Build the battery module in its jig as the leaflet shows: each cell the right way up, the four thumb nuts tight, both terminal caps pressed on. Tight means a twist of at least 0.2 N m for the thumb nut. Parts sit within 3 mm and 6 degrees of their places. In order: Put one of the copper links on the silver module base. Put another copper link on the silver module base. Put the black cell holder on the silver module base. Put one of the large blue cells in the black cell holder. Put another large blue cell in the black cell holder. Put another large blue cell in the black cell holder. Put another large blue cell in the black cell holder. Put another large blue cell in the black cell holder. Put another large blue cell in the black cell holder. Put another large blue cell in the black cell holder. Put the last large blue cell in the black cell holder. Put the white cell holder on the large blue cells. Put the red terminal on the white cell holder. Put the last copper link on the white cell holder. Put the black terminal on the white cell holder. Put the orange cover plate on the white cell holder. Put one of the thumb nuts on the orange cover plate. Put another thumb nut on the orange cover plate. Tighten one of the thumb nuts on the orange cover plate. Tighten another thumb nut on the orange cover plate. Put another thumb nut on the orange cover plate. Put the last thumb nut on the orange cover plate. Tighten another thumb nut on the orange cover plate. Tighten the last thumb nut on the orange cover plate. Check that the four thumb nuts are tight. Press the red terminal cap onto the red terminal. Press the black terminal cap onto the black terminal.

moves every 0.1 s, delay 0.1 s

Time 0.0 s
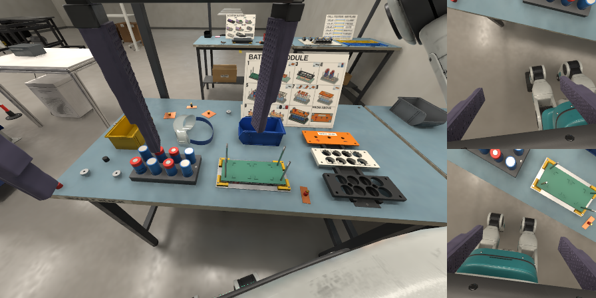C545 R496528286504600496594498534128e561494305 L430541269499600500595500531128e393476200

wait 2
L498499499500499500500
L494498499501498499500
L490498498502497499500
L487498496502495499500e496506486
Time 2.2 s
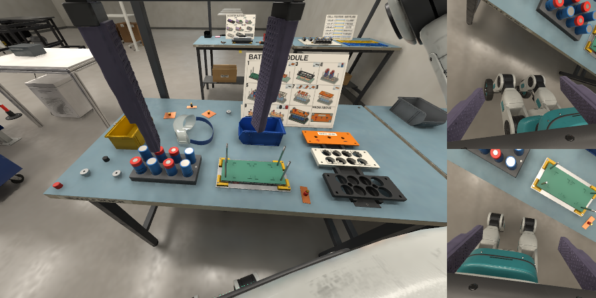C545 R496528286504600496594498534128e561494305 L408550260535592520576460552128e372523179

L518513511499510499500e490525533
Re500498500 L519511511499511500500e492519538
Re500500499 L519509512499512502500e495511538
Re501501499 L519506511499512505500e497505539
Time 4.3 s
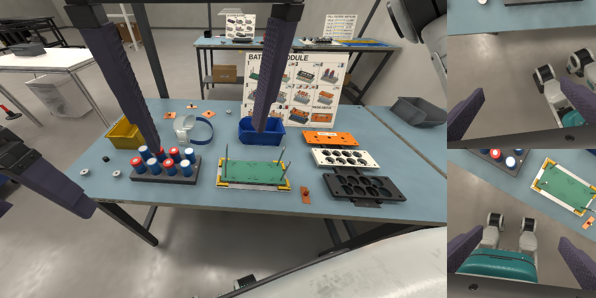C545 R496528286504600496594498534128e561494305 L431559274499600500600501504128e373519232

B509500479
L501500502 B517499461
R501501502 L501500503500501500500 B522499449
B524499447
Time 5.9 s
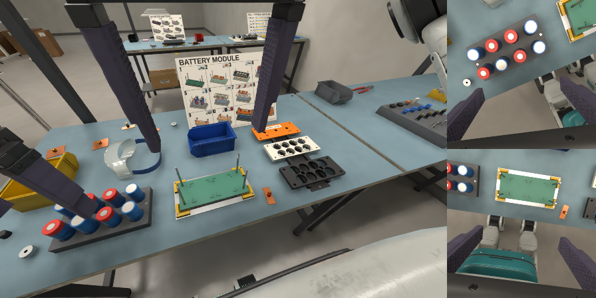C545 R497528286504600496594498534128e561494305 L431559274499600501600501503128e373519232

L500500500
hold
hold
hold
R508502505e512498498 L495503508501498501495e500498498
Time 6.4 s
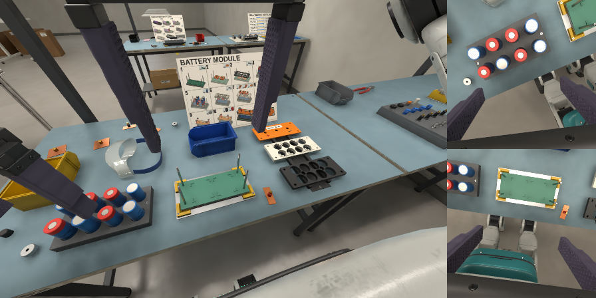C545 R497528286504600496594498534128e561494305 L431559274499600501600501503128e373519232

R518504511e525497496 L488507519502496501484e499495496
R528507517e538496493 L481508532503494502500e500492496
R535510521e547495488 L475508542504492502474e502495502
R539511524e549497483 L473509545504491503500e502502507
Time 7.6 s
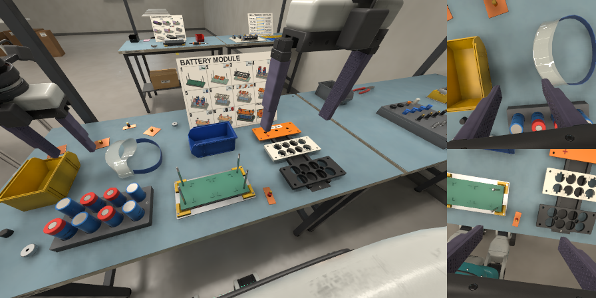C545 R540540312503600496594498534128e607502291 L399571322489598514593505536069e377521242

R543512525 L473510545506491502489
R542512523 L472510543507491502500
R539511522 L473514542507491502490
R530508517 L474517542507492501500
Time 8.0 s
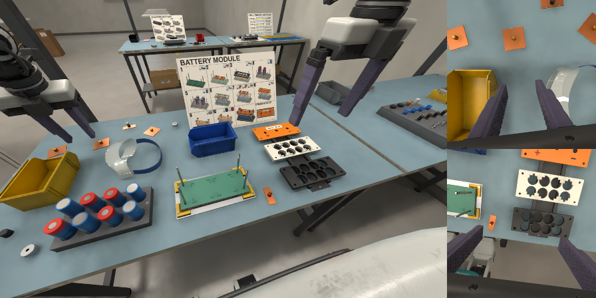C545 R559546323503600496594499534128e617512286 L387576341484597520588504548048e383523251

R520504512 L476521542506492501492
R510502506 L477527539506493501500
L480531534505494501500
L487529522504496501500
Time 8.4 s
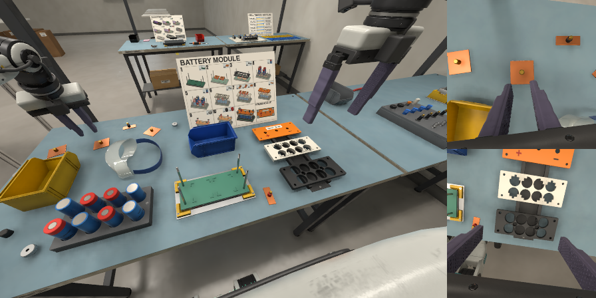C545 R569548328503600496594498534128e620515284 L375585358481595525581501558030e393527263

L495523512503498501500
L499513505
L500505502501500500503
hold
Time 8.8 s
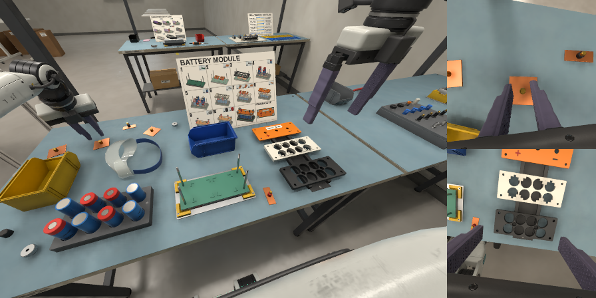C545 R569548328504600496594498534128e620515284 L371594364479594527579500562030e399532268

hold
hold
L500500500500500500497
hold
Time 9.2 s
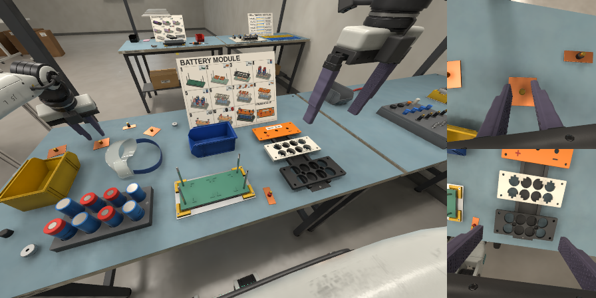C545 R569548328504600496594498534128e620515284 L371595365479594528579499562033e399533268

hold
L500506500
L500513500500500500505
L500516500
L500514500
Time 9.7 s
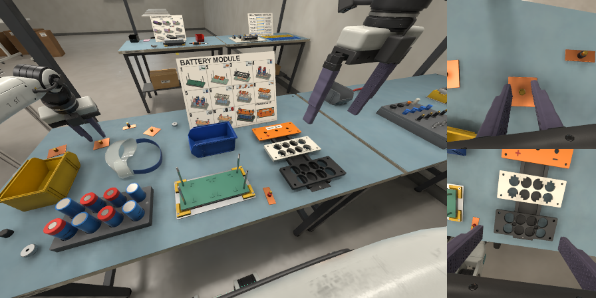C545 R569548328504600496594498534128e620515284 L371597365479594528579499562033e399534268

L500510500
L500506500
hold
hold
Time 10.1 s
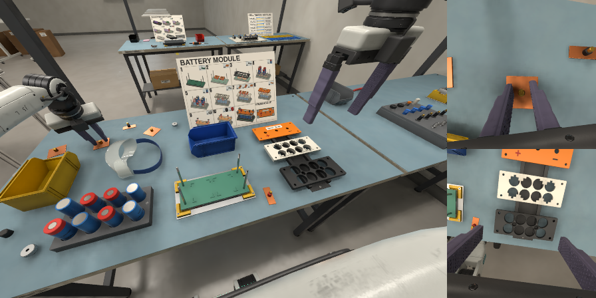C545 R569548328504600496594498534128e620515284 L371602365479594528579499562028e399536268

L500500500500500501472
hold
hold
hold
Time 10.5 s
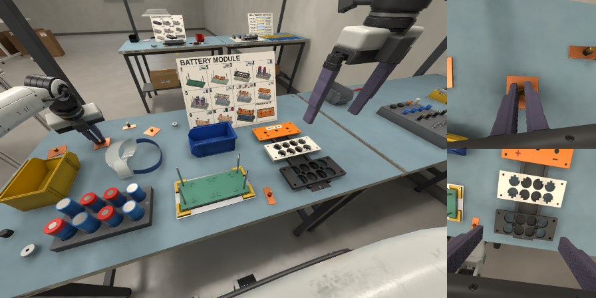C545 R569548328504600496594498534128e620515284 L371602365478594528579500562011e399536268

L500498500
L500489500
L500477499
L502463497
L507453496
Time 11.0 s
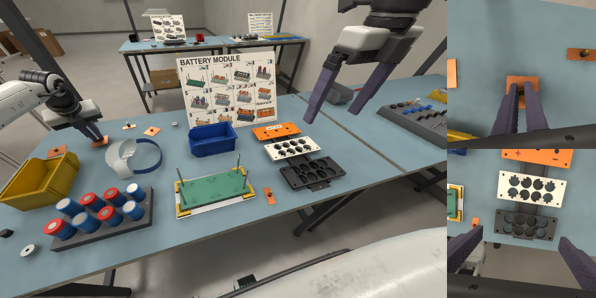C545 R569548328504600496594498534128e620515284 L371597364478594528579500562011e399534267

L519456492499501499500
L530466487
L537479482500501500500
L542489478500502500500
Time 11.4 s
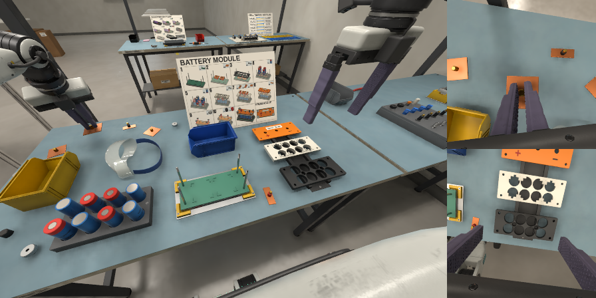C545 R569548328504600496594498534128e620515284 L379579361479594528579500561011e395525264

L545492476499503499500
L546491476499503499500
L547491477499502499500
L548492477499502499500
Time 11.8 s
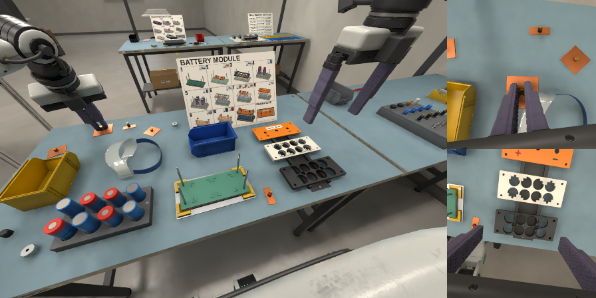C545 R569548328504600496594498534128e620515284 L398574351479593529582500558011e388522258

L549492477499502499500
L550492477499502499500
L549492476499502499500
L548491476500503500500
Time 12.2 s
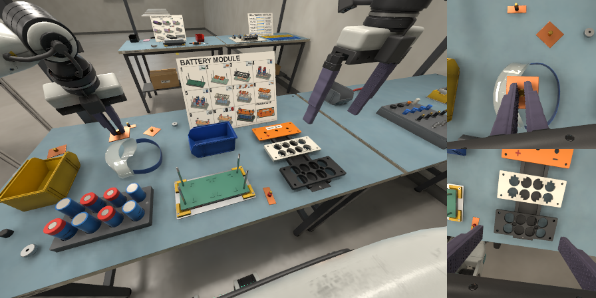C545 R569548328504600496594498534128e620515284 L419571341481594529583500556011e389520258

L547492476500503500500
L546493476499502499500
L545492476499502499500e517487510
L545491476499502500500
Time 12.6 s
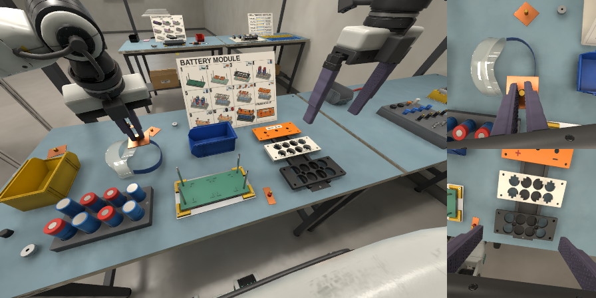C545 R569548328504600496594498534128e620515284 L440567331482594530585500552011e394516262

L545492476500503500500
L545492477
L546491477499502499500e528478509
L547492477499503499500e531475507
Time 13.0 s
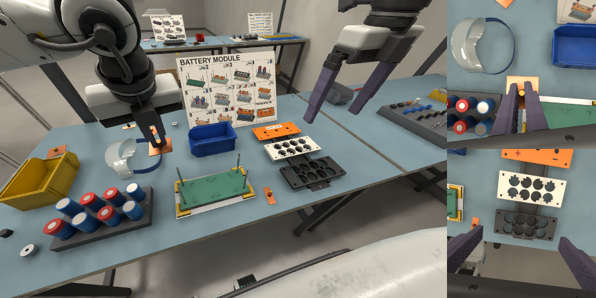C545 R569548328504600496594498534128e620515284 L460563320482593531587500550011e404510267

L542503479
L535519483500502500500
L524536489
L514548494
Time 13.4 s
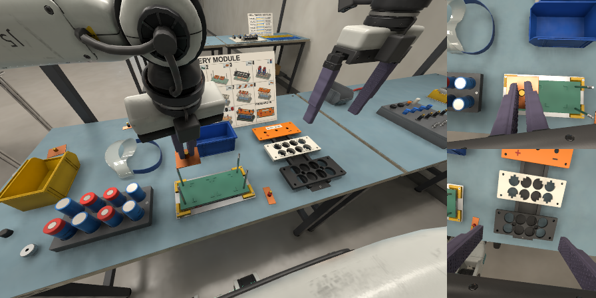C545 R569548328504600496594498534128e620515284 L478565311483594531588500547011e417504271

L507552497
L503549498
L501537499
L500524499
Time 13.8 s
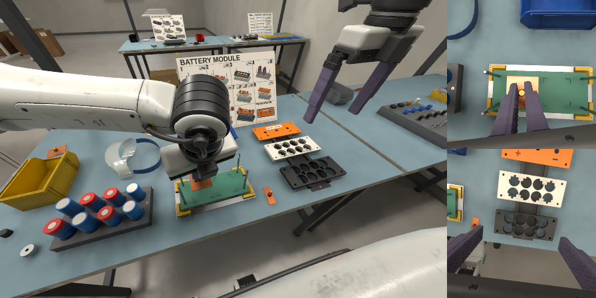C545 R569548328504600496594498534128e620515284 L483587309484594531589500547011e420514276

L500512500
hold
hold
hold
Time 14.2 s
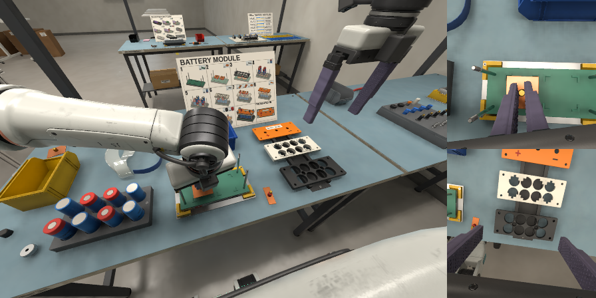C545 R569548328504600496594498534128e620515284 L483593309484594531589500546011e420518277

hold
L499504500500501500500
L498508501
L498508501
L499505501
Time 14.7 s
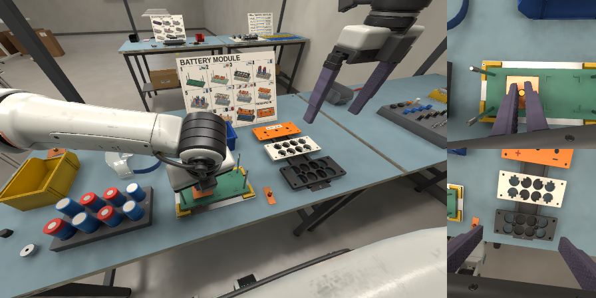C545 R569548328504600496594498534128e620515284 L482595309484594531589500545011e420519277

L500503500
L499502500500500499515
L499502501500500499511
hold
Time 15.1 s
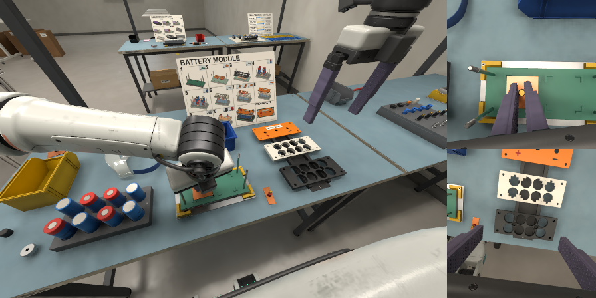C545 R569548328504600497594498534128e620515284 L482597310485594531589499545011e419520277

hold
hold
hold
L500498499
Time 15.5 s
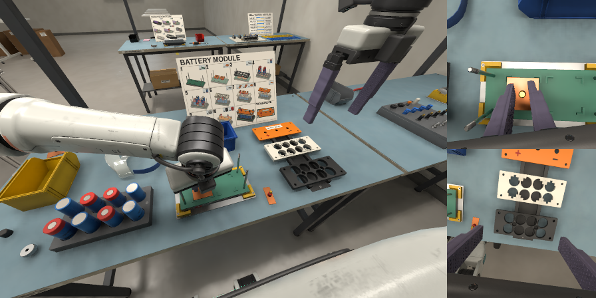C545 R569548328504600496594498534128e620515284 L482597310485594531589499546022e419520277

L500489500
L499477501
L497463503
L494453507500501501500
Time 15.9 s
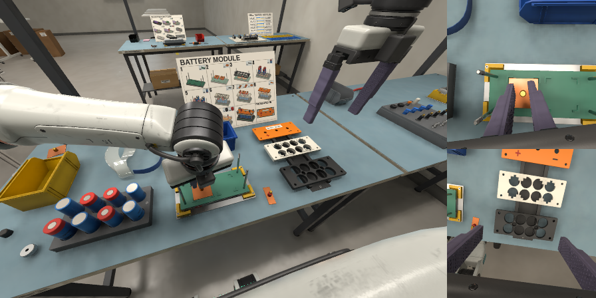C545 R569548328504600496594498534128e620515284 L481590310485594531589499546022e418517276

L487452515
L480458524501500501504
L473472532502500501500
L468486538502501501500
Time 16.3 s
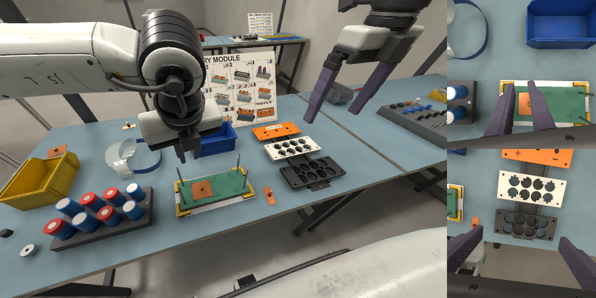C545 R569548328504600496594498534128e620515284 L475570318484593532589500545022e415508272

L467497542502501501500
L466503542502501501500
L464505542503501501500
L463505542503501501500
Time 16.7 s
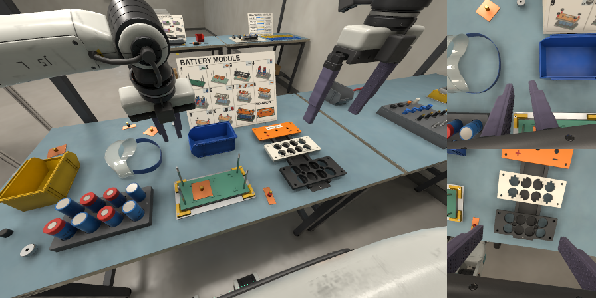C545 R569548328504600497594498534128e620515284 L460569336484592535590500543026e408510269

L464506543503501501500
L465507544503501501500
L465506543503501501500
L465505541503501501504
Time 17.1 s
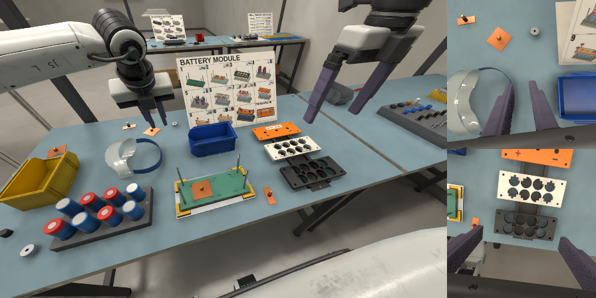C545 R569548328504600497594498534128e620515284 L444571355483591538591499542026e406515269

L466505542503502501500
L467507543503502502500
L468513541503501502500
L470521537503501501505
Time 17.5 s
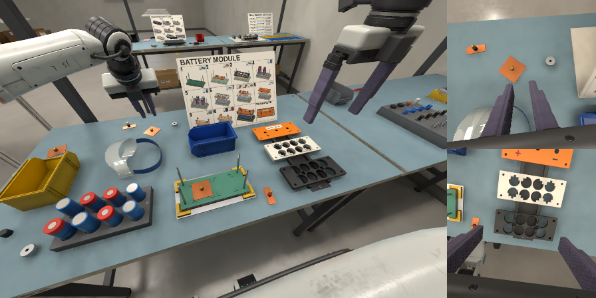C545 R569548328504600497594498534128e620515284 L428574373483590541592500540030e410519273

L475532530503501501500
L483540523503500501497
L492536515
L498527507
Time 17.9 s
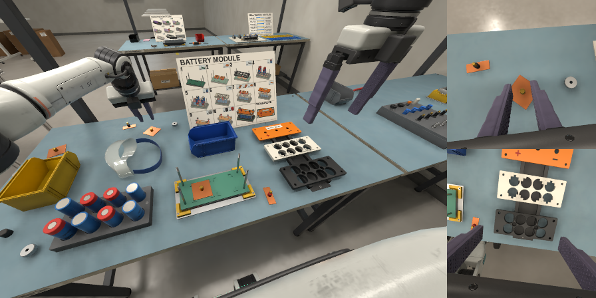C545 R569548328504600497594498534128e620515284 L418588385482589543592499539031e418528277

L501514503
hold
hold
hold
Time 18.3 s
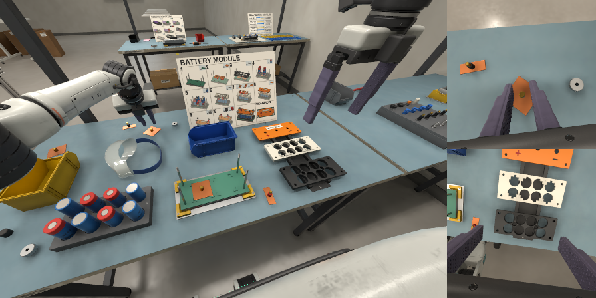C545 R569548328504600496594498534128e620515284 L418594386482588544592499539028e420532278

L500500500
hold
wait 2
L500506499
L499513498
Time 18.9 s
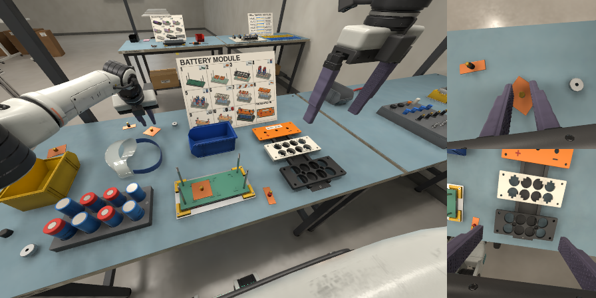C545 R569548328504600496594498534128e620515284 L418594386482588544592499539028e420532278

L498516498
L498515499
L500511500
L501506500
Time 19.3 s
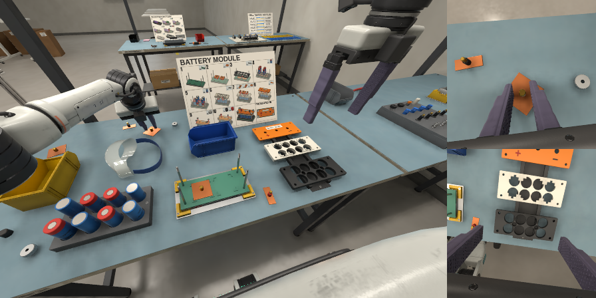C545 R569548328504600496594498534128e620515284 L418599386482588544592499539028e418535278

L500502500
hold
hold
L500500500500500500472
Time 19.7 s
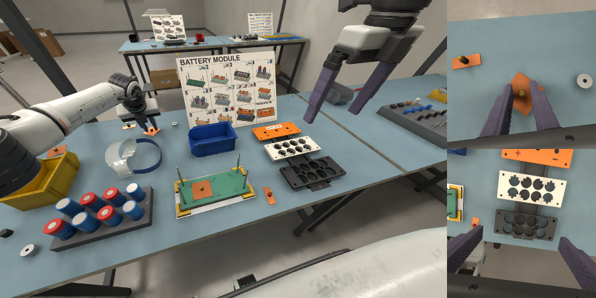C545 R569548328504600496594498534128e620515284 L418601386482588544592499539028e419536278

hold
hold
hold
L500498500
